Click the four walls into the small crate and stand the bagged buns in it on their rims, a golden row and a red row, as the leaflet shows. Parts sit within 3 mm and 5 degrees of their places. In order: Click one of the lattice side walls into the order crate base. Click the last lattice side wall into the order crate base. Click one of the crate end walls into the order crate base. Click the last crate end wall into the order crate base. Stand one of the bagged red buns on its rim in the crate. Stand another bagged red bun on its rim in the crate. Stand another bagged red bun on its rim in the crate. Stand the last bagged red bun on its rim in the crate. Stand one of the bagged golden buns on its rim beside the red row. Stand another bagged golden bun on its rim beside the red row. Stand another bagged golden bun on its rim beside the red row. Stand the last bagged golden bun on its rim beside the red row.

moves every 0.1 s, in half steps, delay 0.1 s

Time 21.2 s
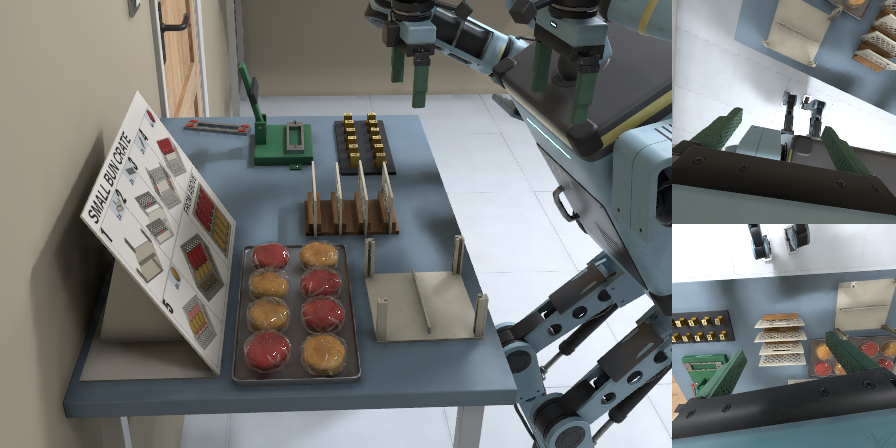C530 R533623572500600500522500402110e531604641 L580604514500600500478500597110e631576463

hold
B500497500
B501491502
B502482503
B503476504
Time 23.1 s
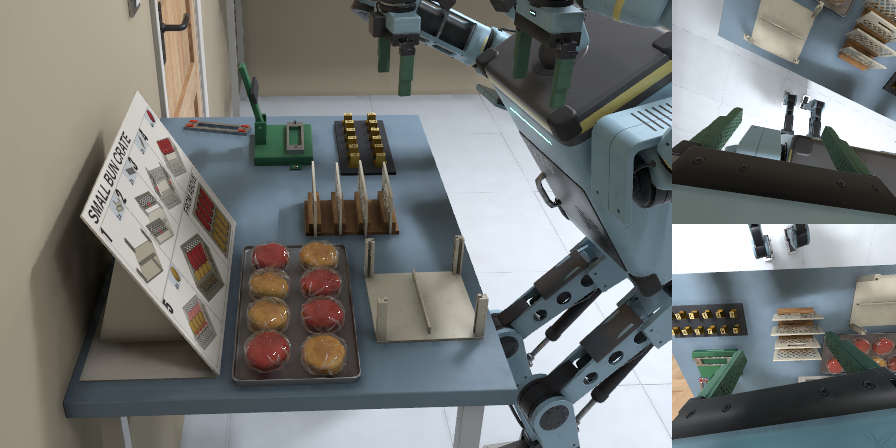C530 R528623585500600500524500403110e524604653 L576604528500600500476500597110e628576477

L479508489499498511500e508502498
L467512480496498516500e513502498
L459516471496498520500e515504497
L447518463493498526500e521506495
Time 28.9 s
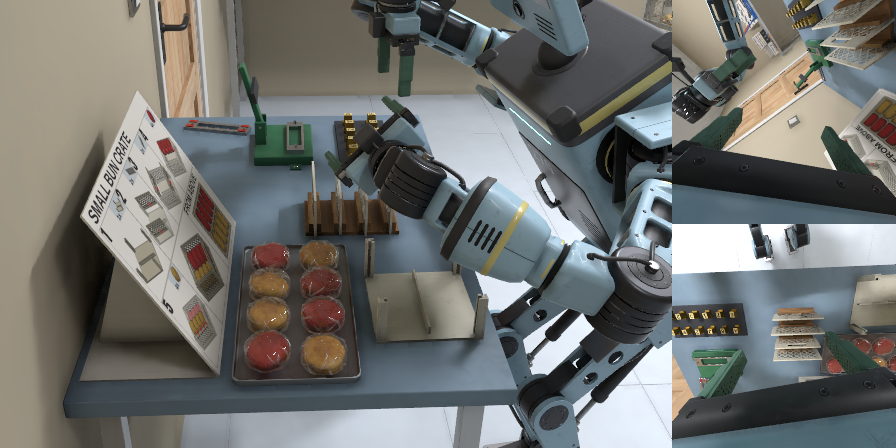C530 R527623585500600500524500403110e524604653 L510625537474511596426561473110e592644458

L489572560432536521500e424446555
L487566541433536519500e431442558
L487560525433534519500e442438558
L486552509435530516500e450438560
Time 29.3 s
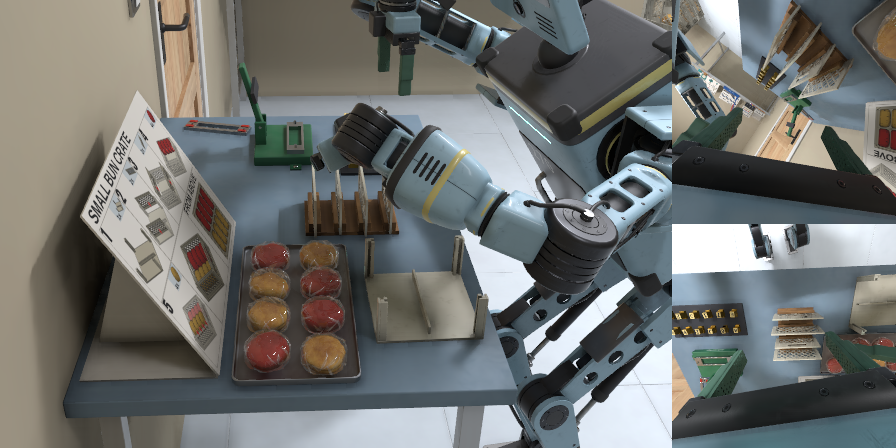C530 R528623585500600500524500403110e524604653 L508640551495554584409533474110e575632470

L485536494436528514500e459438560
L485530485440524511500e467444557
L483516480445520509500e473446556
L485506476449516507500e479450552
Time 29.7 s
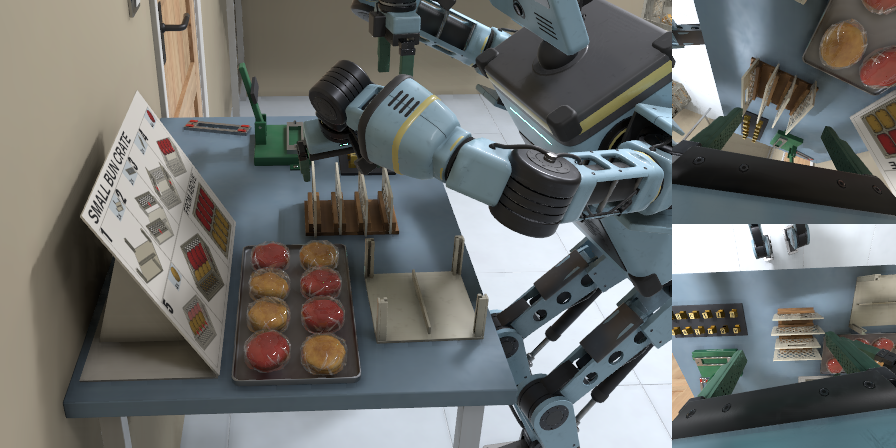C530 R528623585500600500524500403110e524604653 L504650551503587550402512484110e566619482

L486496475453512507500
L488494476459510505500
L492490477466508505500
L494488481474506502500
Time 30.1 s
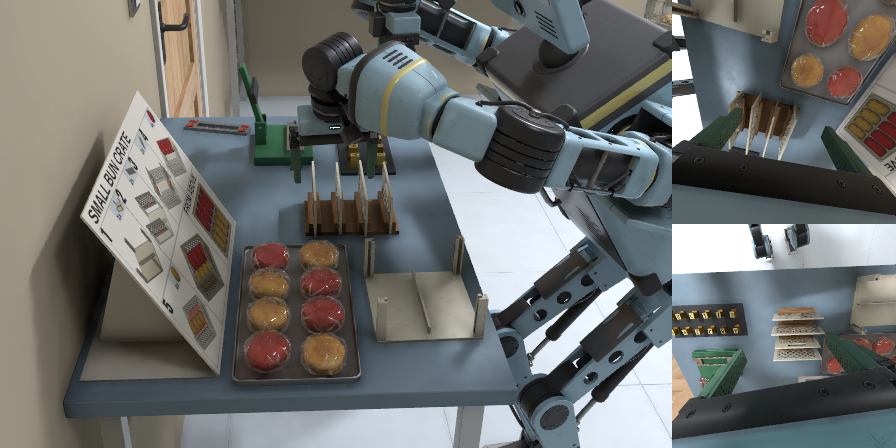C530 R528623585500600500524500403110e524603653 L501650545501599516400503492110e562610493

L494490486481504501500
L496494491487502502500
L497496496493500501500
hold
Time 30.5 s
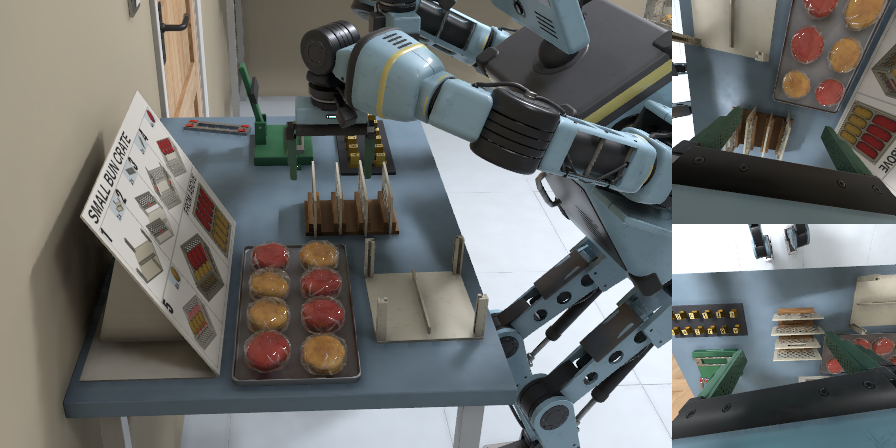C530 R528623585500600500524500403110e524603653 L500648542500600501400500495110e562606497

L500500500
hold
hold
R498504504500508500491 L500500500500500500491
R496508512500518500500e506490519 L501500503
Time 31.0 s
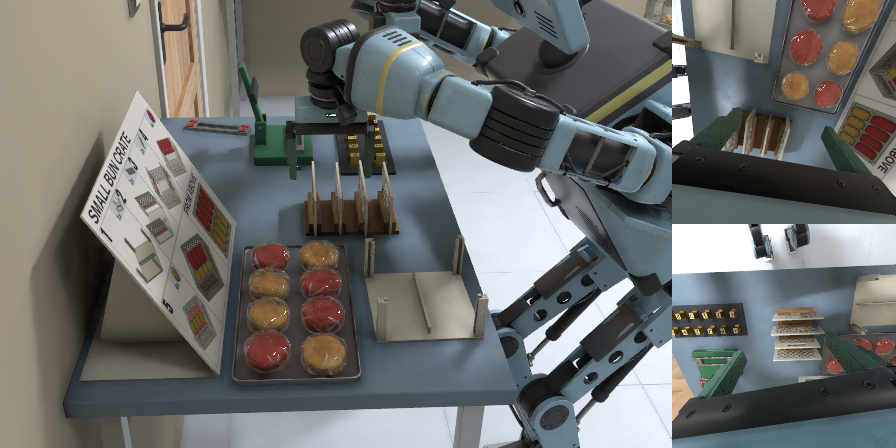C530 R528623585500600500524500403110e524603653 L500647542500600500400500495110e561606498

R492512523500534500491e512476541 L497504514500500500491
R488516532500548500491e519470553 L493506530500500500491
R483520541500560500491e515480558 L488514557
R481526549500568500491e510498557 L483524579500500500491
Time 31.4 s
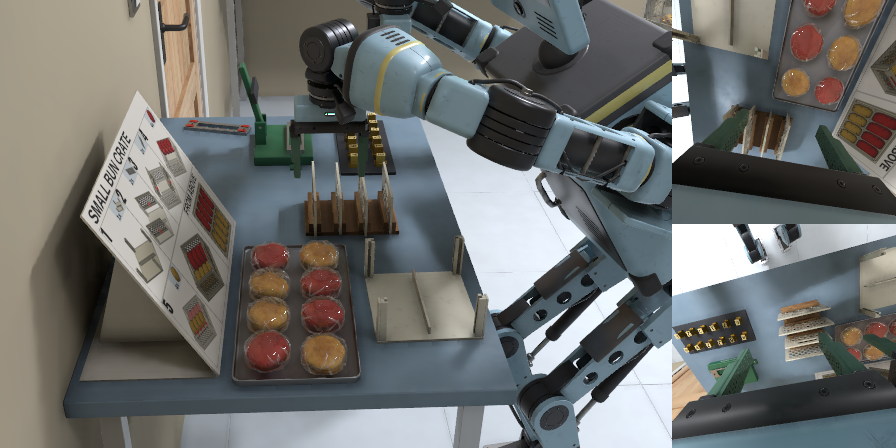C530 R526626589500600500500500400092e527599661 L499648545500600500400500495092e560606500

R480526551500572500491e509504557 L480526593
R481526549500574500492e509506555 L482528599500500500491
R481522549500572500500e507512551 L481528596
R480526551500572500500 L482536585500500500491
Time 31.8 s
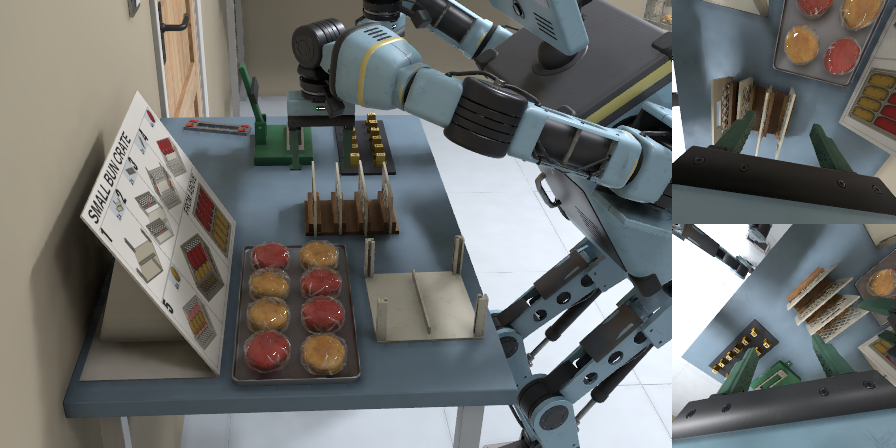C530 R522631600500600500448500414075e529599673 L495653564500600500400500495074e554609516

R477528551500574500500 L486546552
R478526550500574500500 L494554520501500503491
R480526546500572500500 L499552502
R481526544500572500500 L501542498500500500491e498512490
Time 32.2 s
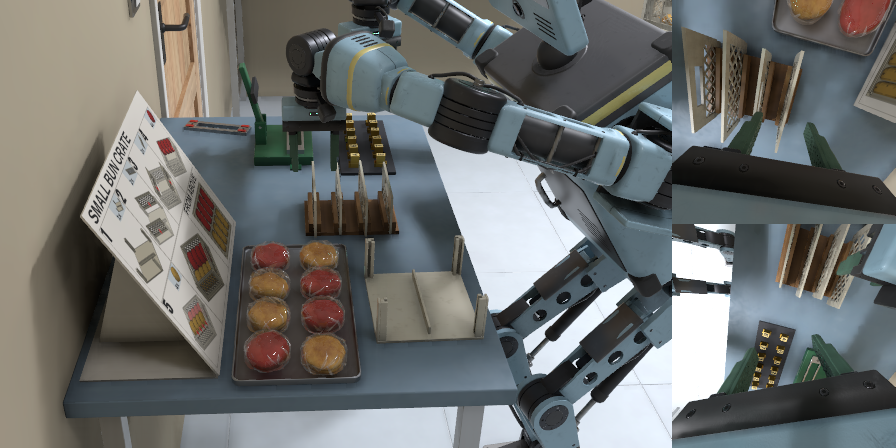C530 R517637611500600500411500455075e531603684 L493663577500600500400500495056e551614526

R481526549500572500500 L500528500
R481528549500572500500 L499516502500500500491
R481528549500574500500e520510540 L500510500
R480526546500574500500e521508538 L499502497500500500491
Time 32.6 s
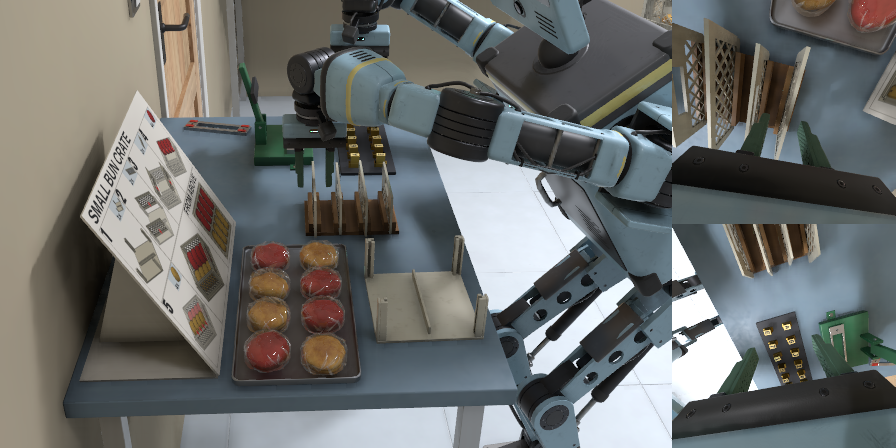C530 R513643622500600500400500508075e534606694 L493670577500600500400500495038e550617525

R482526547500572500500e520510535
R481526549502570501500e518516534
R484524543502564501500e509528530
R486520535500554500500e506528523
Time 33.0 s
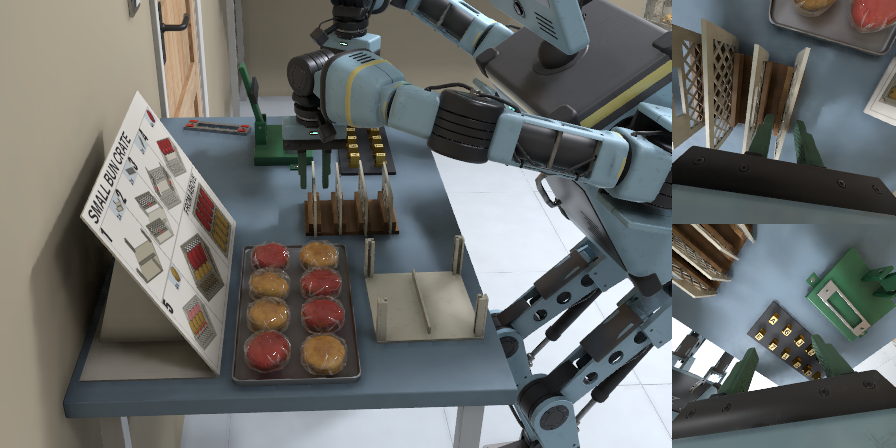C530 R509649632500600500420500559075e539608702 L493670576500600500400500495029e550617525

R490514524500540500500
R494508515500524500500
R498502508500510500500
hold
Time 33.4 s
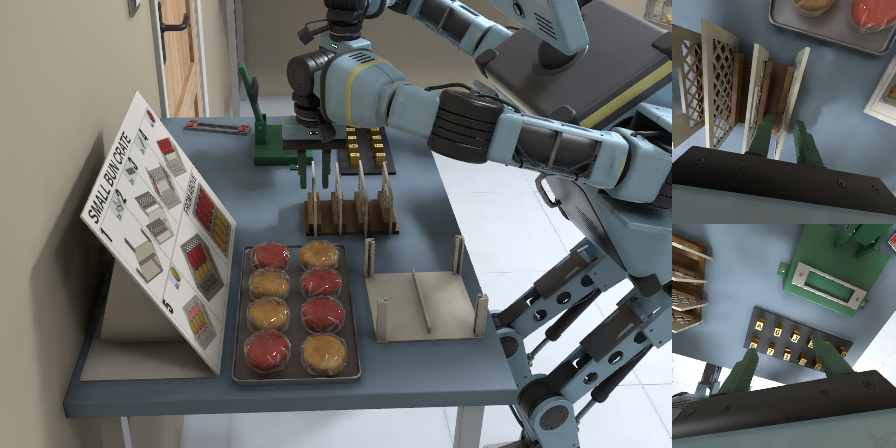C530 R507652638500600500442500581075e540612706 L493670576500600500400500495029e550617525

hold
hold
L500500500500500500491
hold
L500500500500500500491
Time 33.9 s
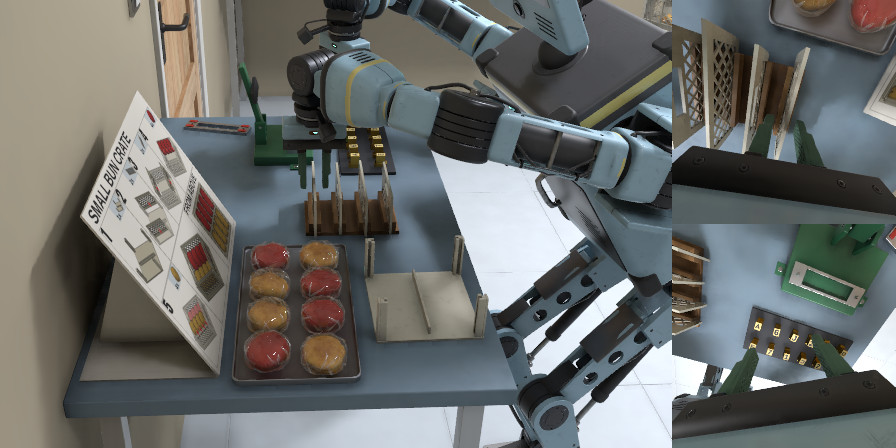C530 R507652638500600500443500582075e540612706 L493670576500600500400500495023e550617525

hold
L500500500500500500494
hold
L500500500500500500497
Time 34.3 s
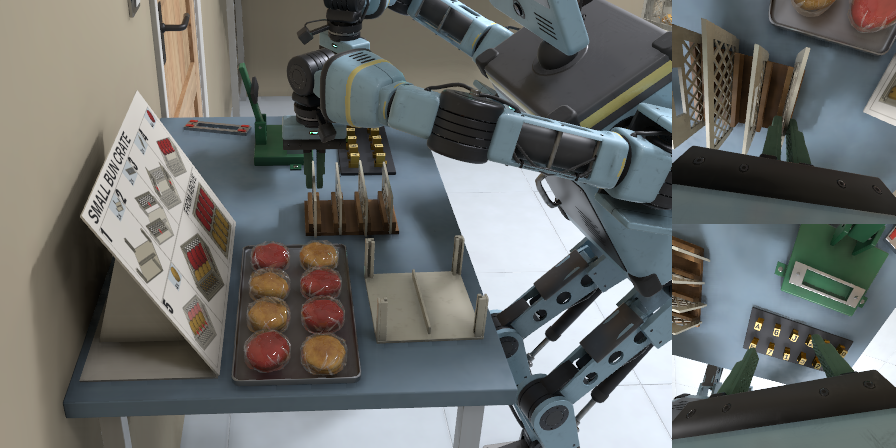C530 R507652638500600500443500582075e540612706 L493670576500600500400500495007e550617525

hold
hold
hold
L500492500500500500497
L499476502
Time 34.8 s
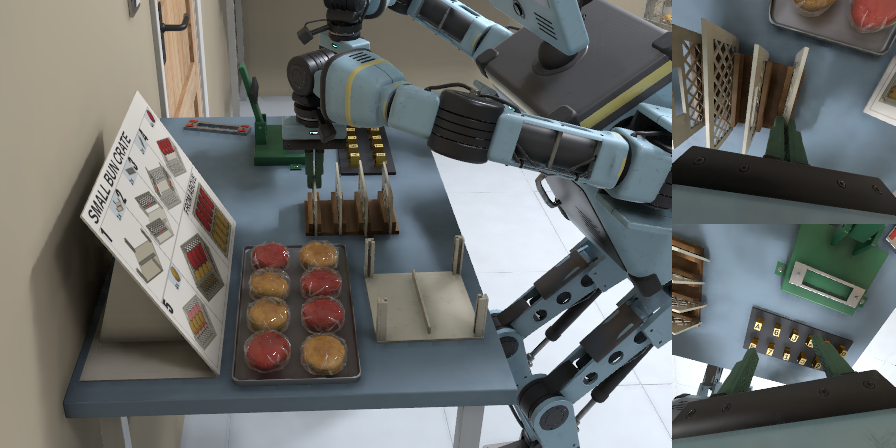C530 R507652638500600500443500582075e540612706 L493670576500600500400500495003e550617525

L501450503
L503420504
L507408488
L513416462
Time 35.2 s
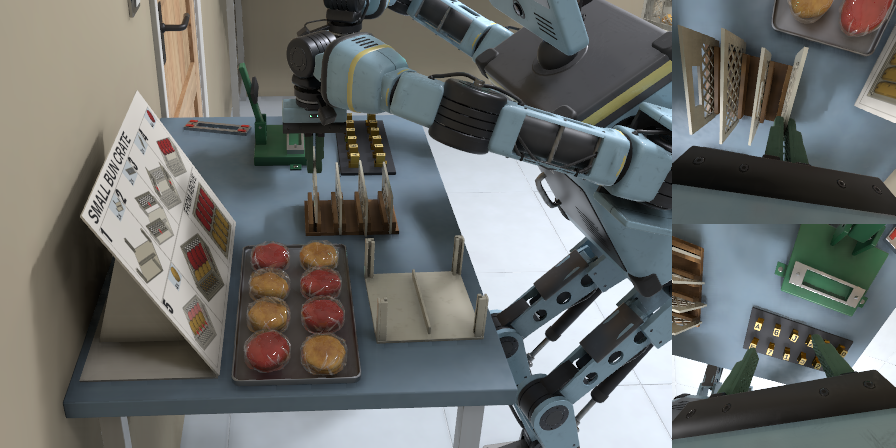C530 R506652638500600500443500582075e540612706 L493659577500600500400500495004e551612527

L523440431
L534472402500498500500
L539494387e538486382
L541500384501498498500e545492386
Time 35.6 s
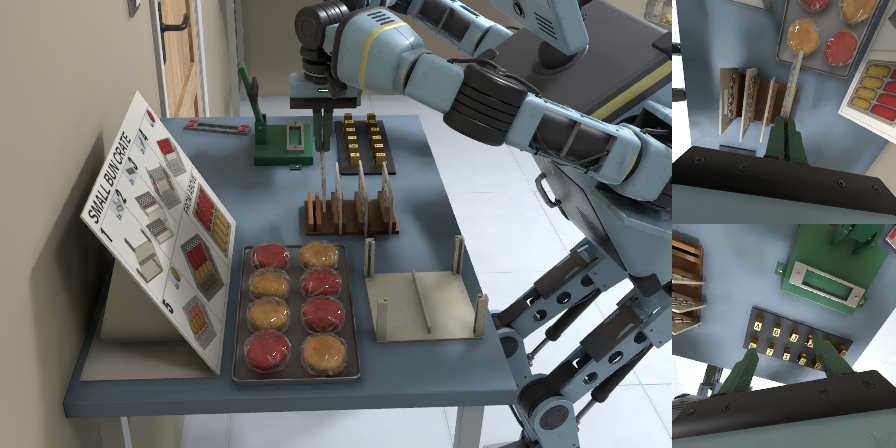C530 R507652638500600500443500582075e540612706 L497646563499600500400499494003e556605514

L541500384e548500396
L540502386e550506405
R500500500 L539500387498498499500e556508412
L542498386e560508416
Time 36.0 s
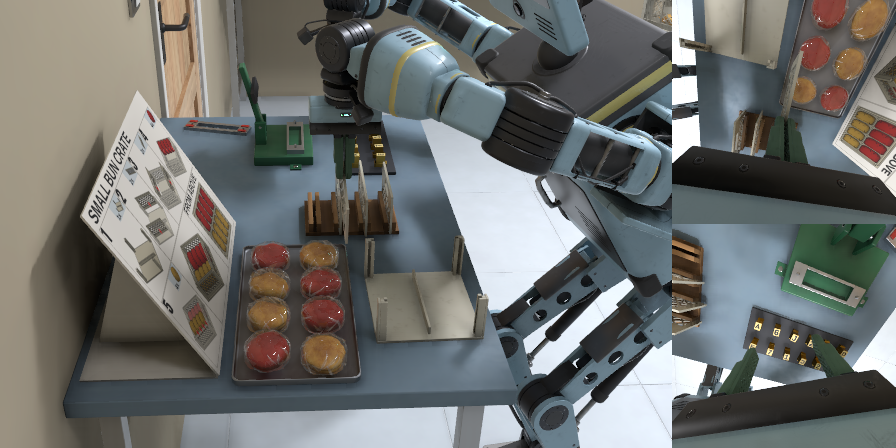C530 R507652638500600500443500582075e540612706 L506647538500600500400500493003e566605490

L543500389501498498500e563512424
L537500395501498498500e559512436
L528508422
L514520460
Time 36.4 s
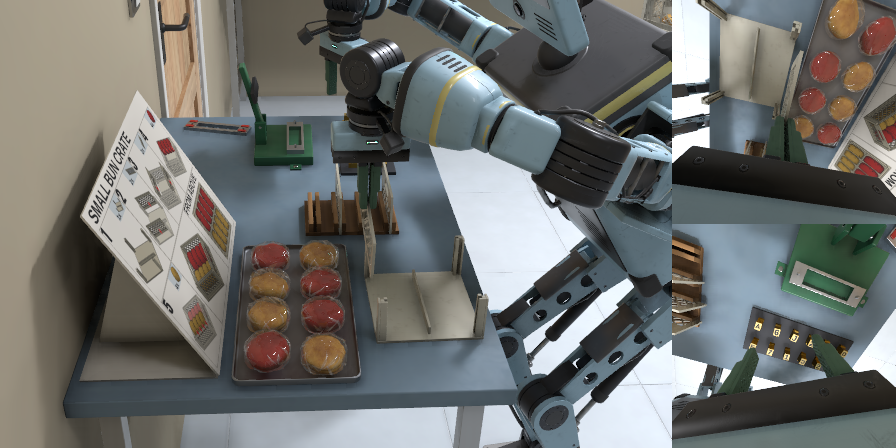C530 R507652638500600500443500582075e540613706 L515647513500600501400500492003e579608474

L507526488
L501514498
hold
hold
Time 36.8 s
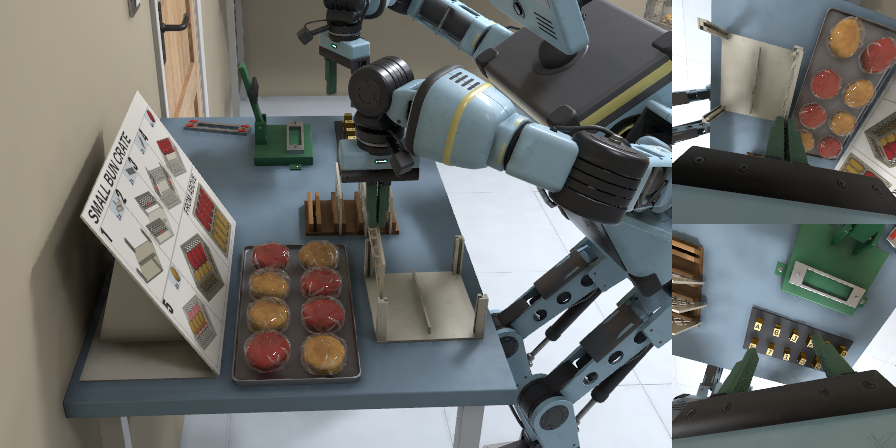C530 R506652638500600500443500582075e540612706 L517650508500600500400500492003e583610470

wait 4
L498508499
L496516498
L498520499
L500520500
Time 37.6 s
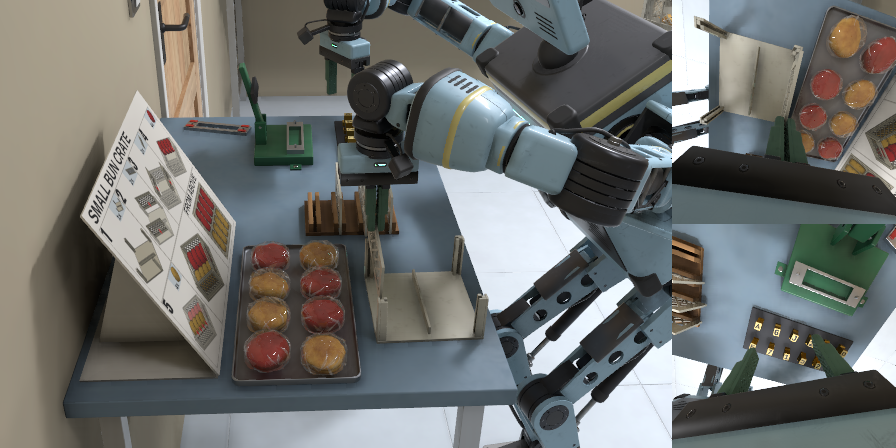C530 R507652638500600500443500582075e540612706 L517652508500600500400500492003e582611470

L500530500
L500542500
L500558500
L499562497
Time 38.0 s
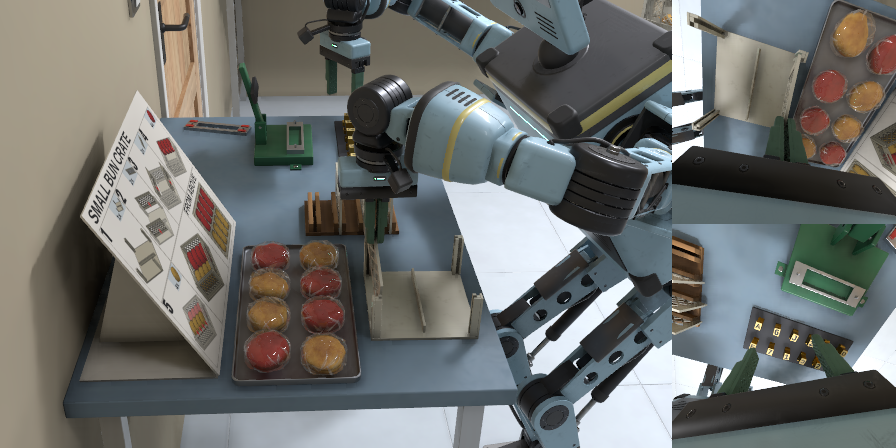C530 R507652638500600500443500582075e540612706 L517658508500600501400500492004e582614468

L500566496
L500560496
L500568496e497518496
L500552496
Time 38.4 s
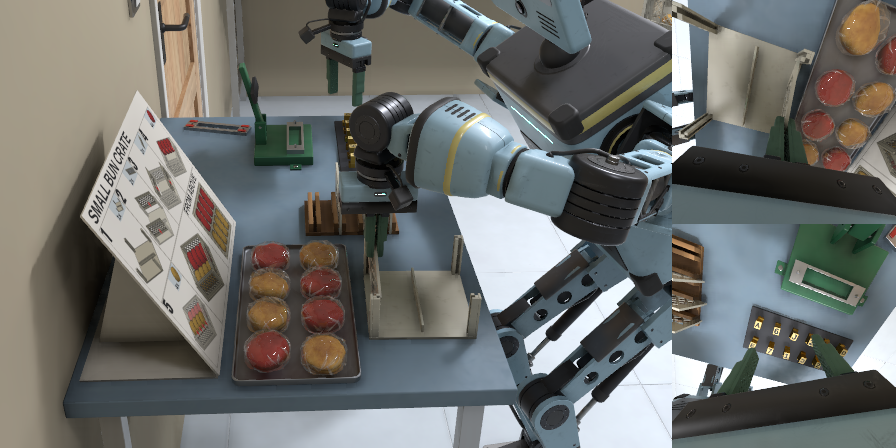C530 R507652638500600500443500582075e540612706 L517665508498600501400499492004e582617467

L501534498
hold
L500522500
L500516500
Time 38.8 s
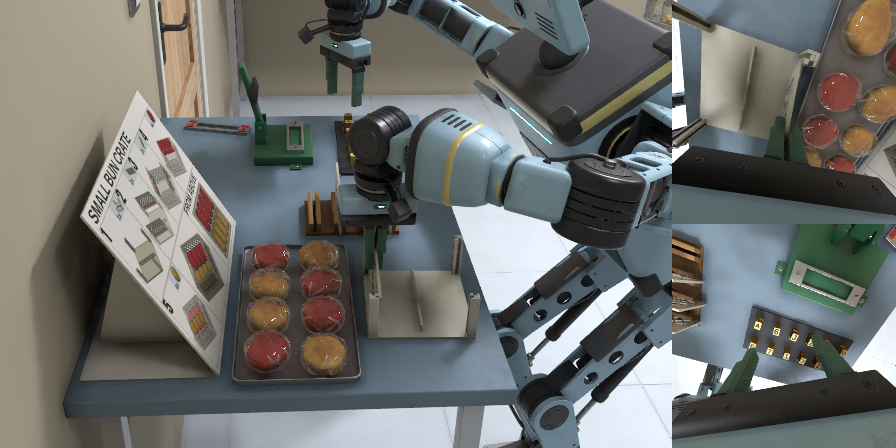C530 R507652638500600500443500582075e540613706 L517668508499600500400499491003e582618467

L502510501
L502506501
hold
hold
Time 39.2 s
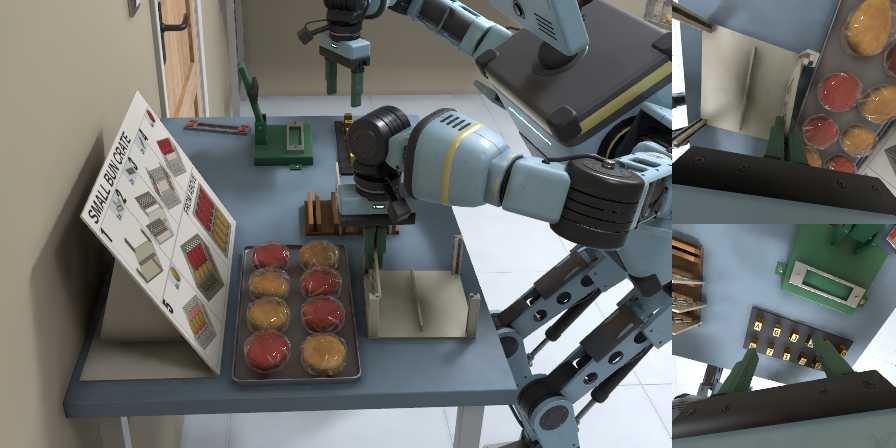C530 R507652638500600500443500582075e540613706 L517668508499600500400499492003e582618467

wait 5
L500494500
L500482500
L500462500
L502448501
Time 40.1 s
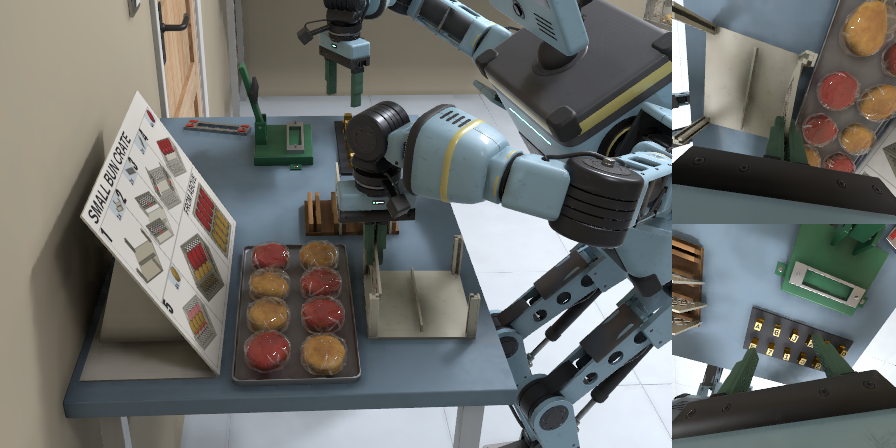C530 R507652638500600500443500582075e540613706 L517666508500600500400500492003e582617467

L501448503
L499460502
L498478499
L500492500
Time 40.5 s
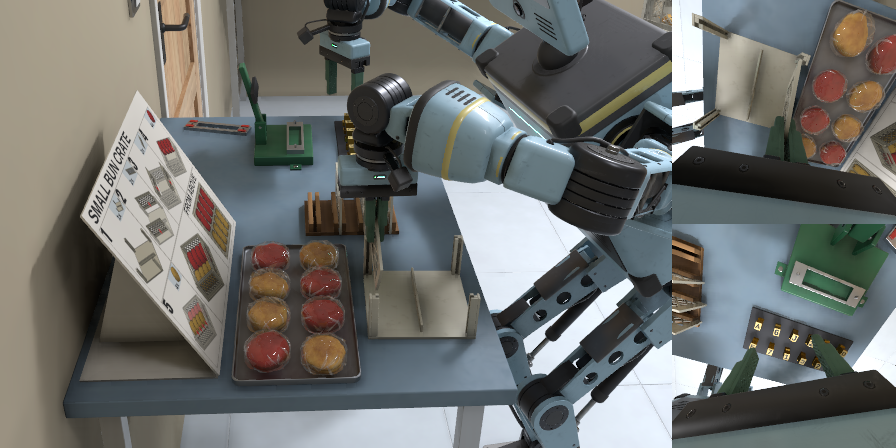C530 R507652638500600500443500582075e540612706 L517656508500600500400500492003e582613469

hold
hold
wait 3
L499500497491502500500
L497498496482502500500
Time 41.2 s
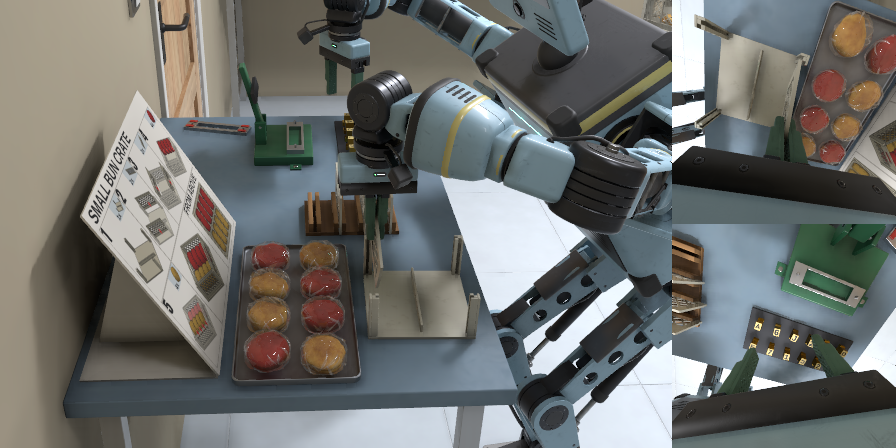C530 R507652638500600500443500582075e540612706 L517655508500600499400500492003e582613469

L497496494471504498500e485474524
L498496492462506498500
L498494492460506499500
L498494492458504498500
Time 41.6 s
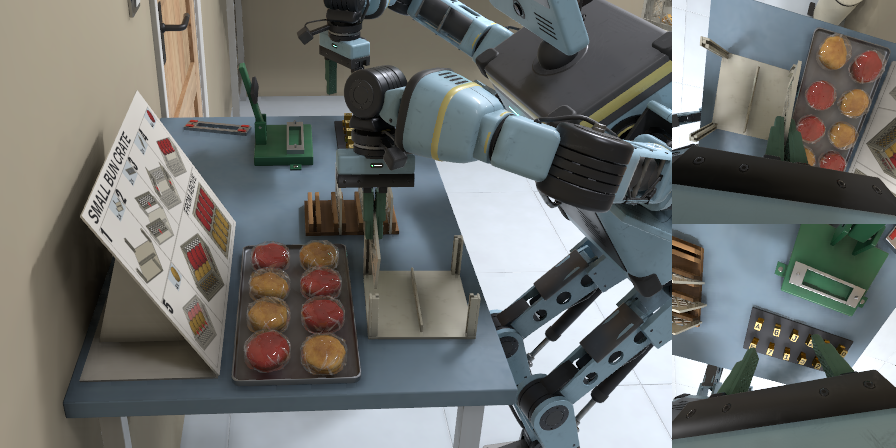C530 R507652638500600500443500582075e540612706 L516655507501597476400500496003e579608474

L495494493461504497500
L497496494465504497500
L498504495478504499500
L499512497491502500500
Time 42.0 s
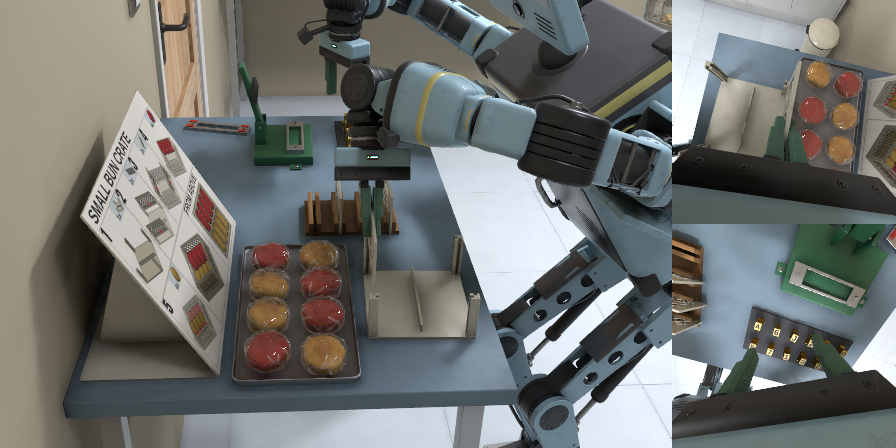C530 R507652638500600500443500582075e540612706 L515654505501587451400500499003e574604481

L499510497
L498504499500500500500
hold
hold
hold
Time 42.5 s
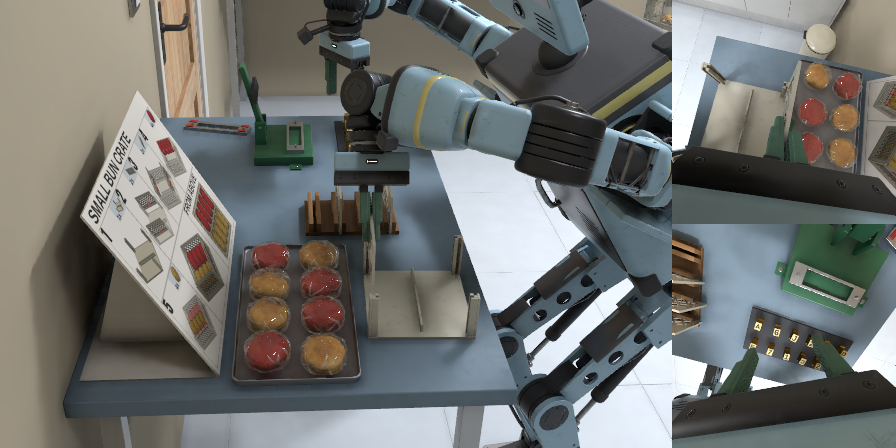C530 R507652638500600500443500582075e540612706 L515655505500586449400500499003e573605482

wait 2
L502506501
L503512499
L501514498
L500514500
L500514500
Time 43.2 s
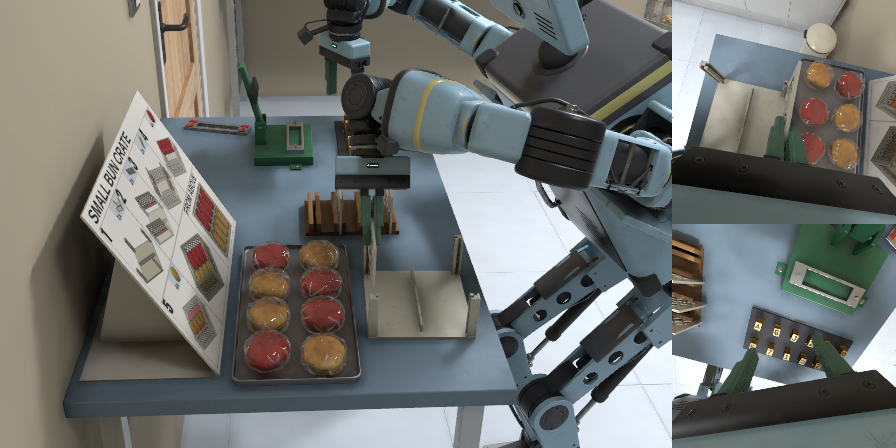C530 R507652638500600500443500582075e540612706 L516657505500586449400500499003e573606481

L500512500
hold
L502502501
hold
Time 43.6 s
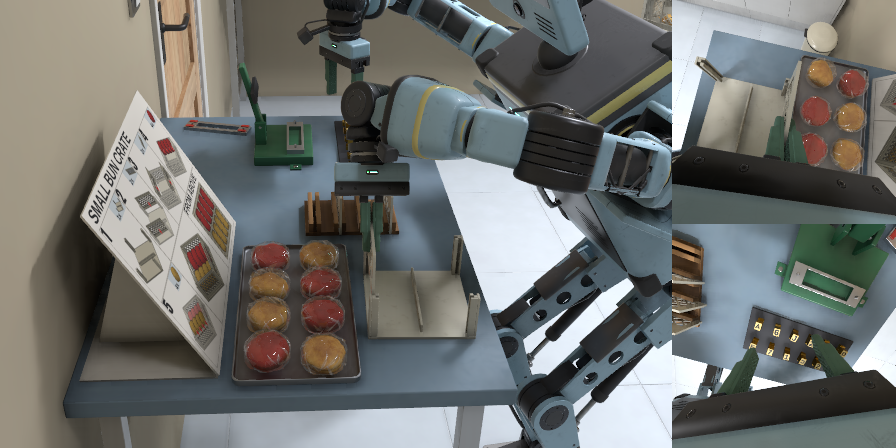C530 R507652638500600500443500582075e540612706 L515660505501586449400500499003e572607481

hold
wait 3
L500506500
L500512500
L498524499
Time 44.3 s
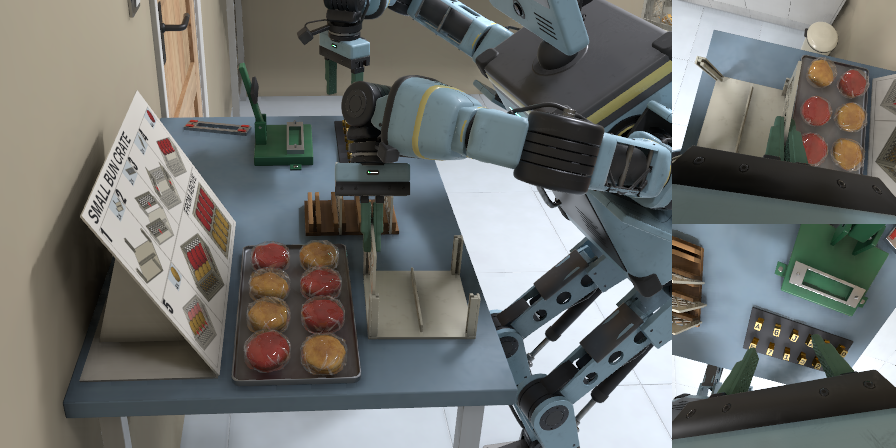C530 R507652638500600500443500582075e540612706 L516660505500586449400500499003e572607481

L498534499
L501546498e494514499
L501552498
L500546500
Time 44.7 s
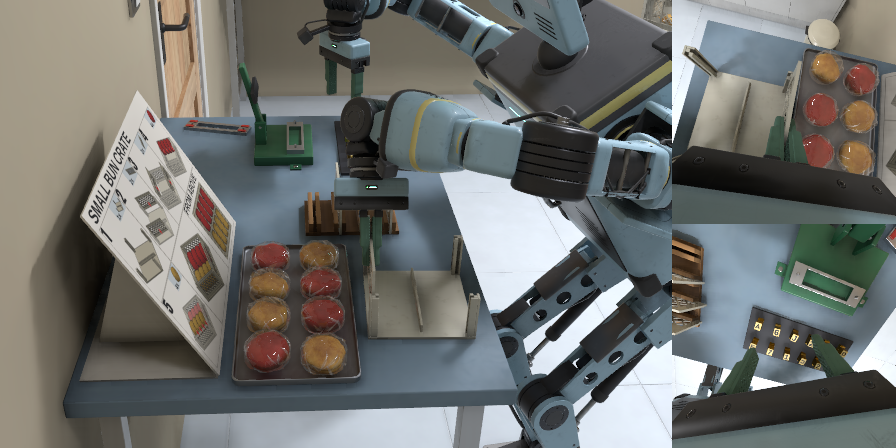C530 R507652638500600500443500582075e540612706 L516667504501586449400500499003e571610481

L500534500
L500524500
L502518501
hold
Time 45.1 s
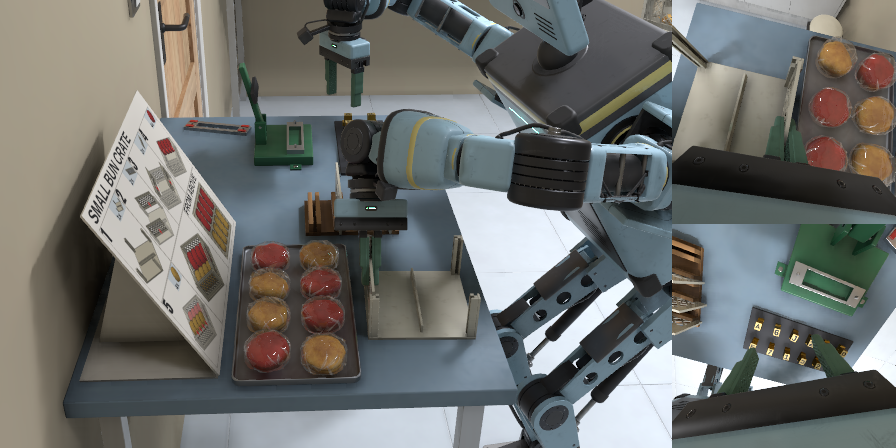C530 R507652638500600500443500582075e540612706 L516675504500586449400500499003e570613480

hold
L500504500
L500500500
L500494500500500500500
L500488500
L500488500
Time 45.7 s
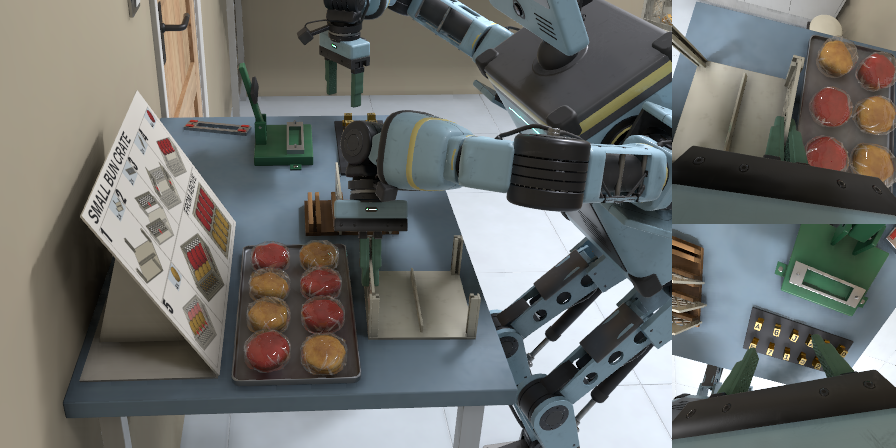C530 R507652638500600500443500582075e540613706 L516675505500586449400500499003e570613480

hold
hold
hold
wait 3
L500504500
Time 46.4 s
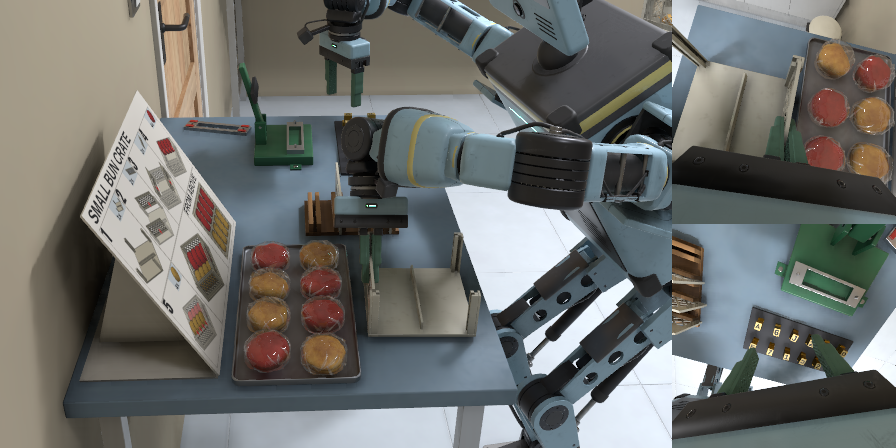C530 R507652638500600500443500582075e540612706 L516674504500586449400500499003e570613480

L500508500
L500508500
L500504500500500500525
L500502500
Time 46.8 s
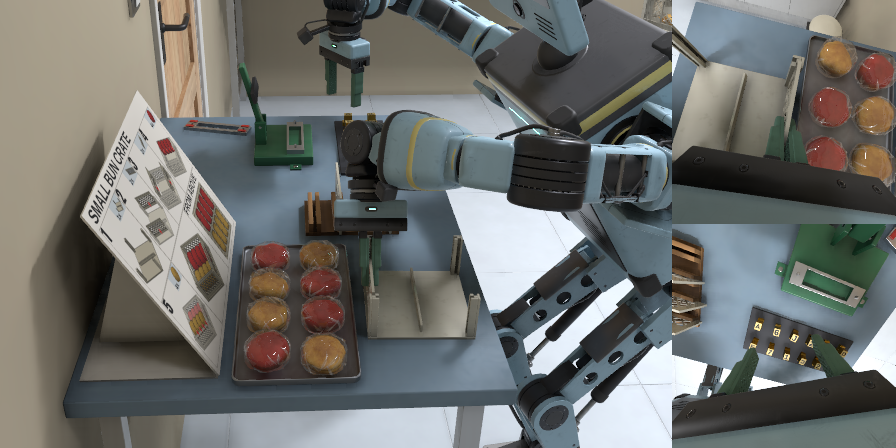C530 R507652638500600500443500582075e540612706 L515675504500586449400500499003e570613480

hold
hold
hold
hold
L500482500
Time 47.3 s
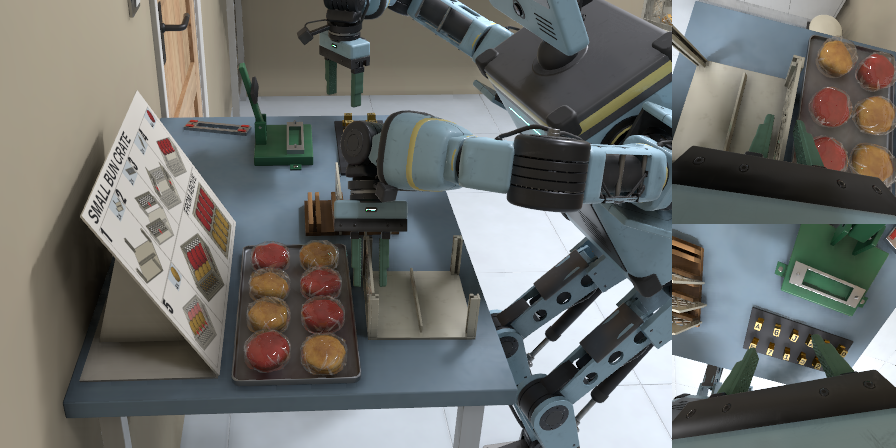C530 R507652638500600500443500582075e540612706 L515676504500586449400500499028e570613480

L500462500
L501434503
L501416512501500498500
L499430549510500498500e498464526
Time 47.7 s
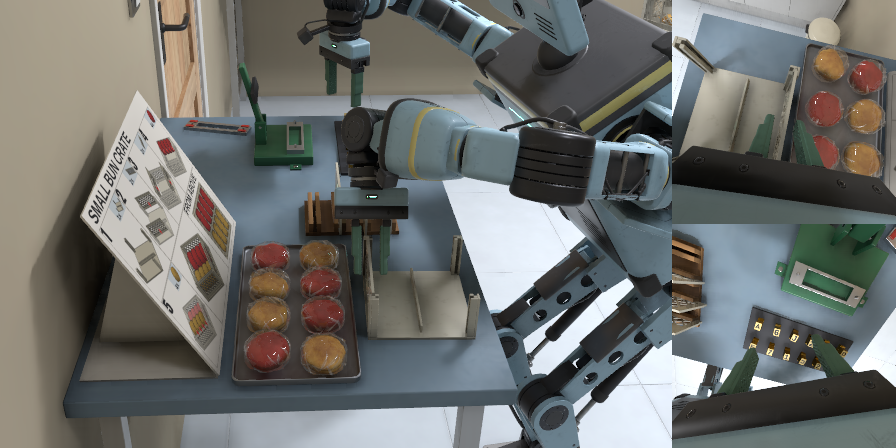C530 R507652638500600500443500582075e540612706 L516667505500586449400500499028e571610480

L500460590520498501500e483474536
L500484615524498501500e473490542
L500498624527498501500e467500546
L499504626528498499500e466506548
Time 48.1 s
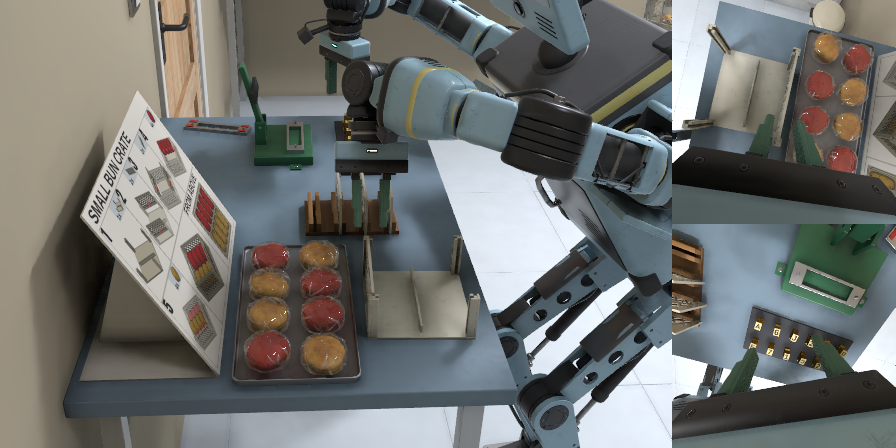C530 R507652638500600500443500582075e540612706 L516657522500592460400499498028e568604488

L496500627529498502500e467504550
L498500628529498502500e468508551
L498498628529498502500e471508555
L498500628529498502500e473510556
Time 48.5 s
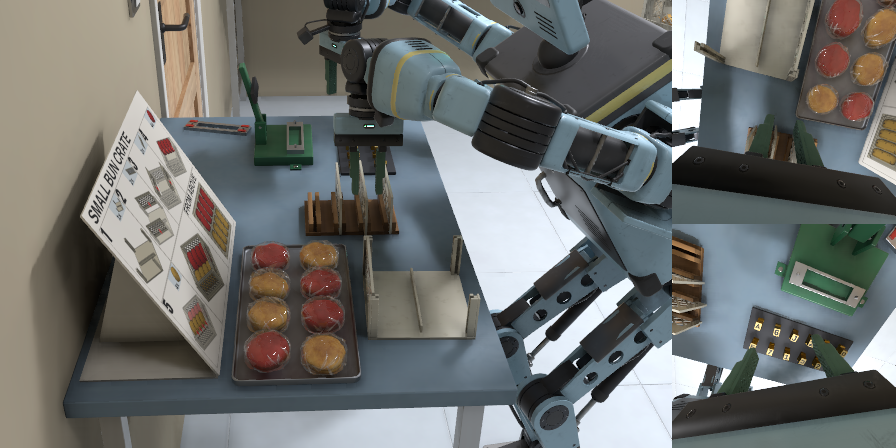C530 R507652638500600500443500582075e540612706 L515657549500598480400500497028e561605499

L499502622527500501500
L500524590520500501500
L500548552511498501500
L499558520506500501500
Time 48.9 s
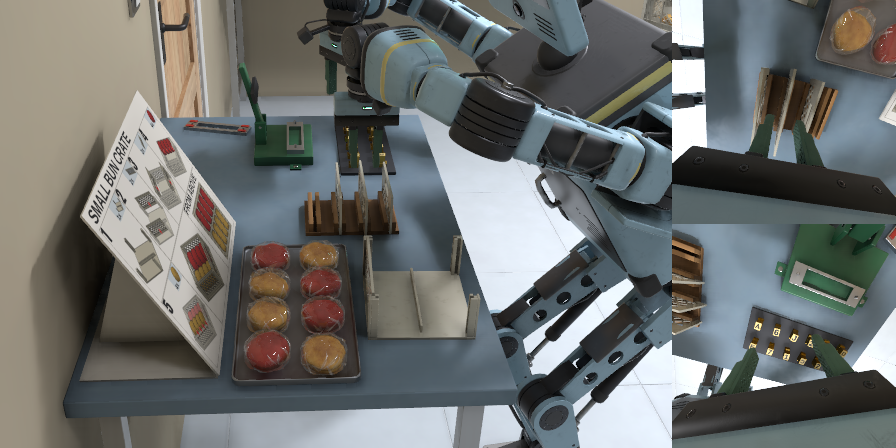C530 R507652638500600500443500582075e540613706 L515659574500600498400500496028e556609510

L499550506
L500534500
L500520500
hold
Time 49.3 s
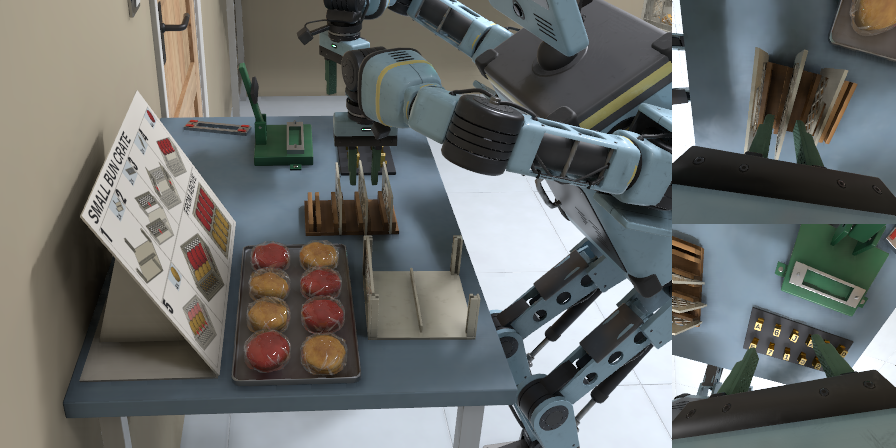C530 R507652638500600500443500582075e540613706 L515669577500600500400500496028e554614510

hold
hold
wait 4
L500502500500500500491
hold
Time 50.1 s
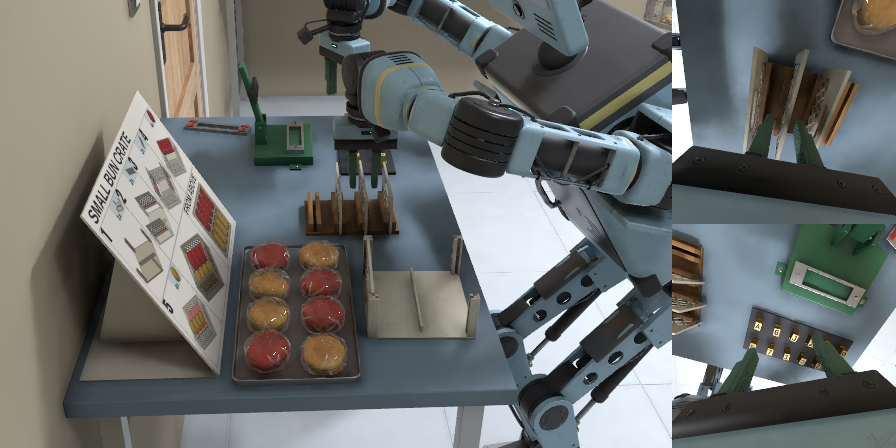C530 R507652638500600500443500582075e540613706 L515670577500600500400500496028e553615510

L500500500500500500491
L500500500500500500491
hold
L500500500500500500496
